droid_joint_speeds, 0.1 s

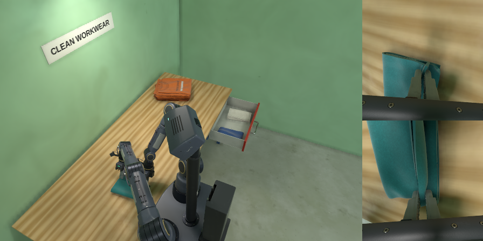R joints 37 52 29 124 -57 20 36, 350 -137 837, -2 44 -90, 5 -90 -44, 10. L joints -42 101 -19 22 -13 89 48, 525 -127 837, -2 43 -90, 5 -90 -43, 4. Torso joints 581. Base. Camera -226 523 2184, 32 -66 -68, -91 -42 -1

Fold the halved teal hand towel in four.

[-0.05, 0.02, -0.05, 0.00, -0.03, -0.04, 0.05, 0.95, 0.01, -0.03, 0.00, 0.06, -0.01, -0.03, -0.01, 1.00, 0.000, 0.000, 0.000, 0.00]
